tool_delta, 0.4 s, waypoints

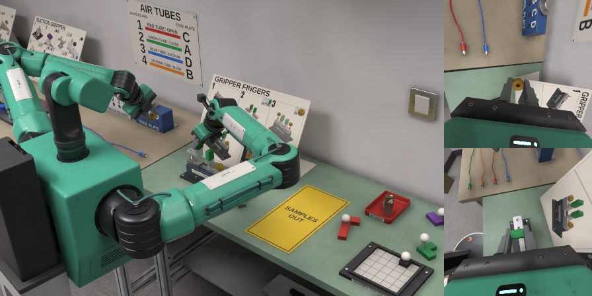R -139 989 1762, -45 79 42, 68 -1 73, 25. L -302 944 1900, 32 81 49, 67 -56 49, 24. Base. Camera 1128, -3 50 87, 100 6 0

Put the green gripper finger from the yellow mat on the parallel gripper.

R498500500500500500475 L500500500500500500476 B500500500
